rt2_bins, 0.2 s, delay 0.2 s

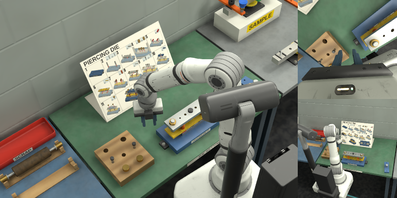R 400 145 159, 0 -1 -100, -46 -89 1, 32. Base. Camera -519 674 1556, 56 -33 -76, -55 -83 -5

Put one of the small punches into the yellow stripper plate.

0 129 145 119 128 127 116 174 128 128 128
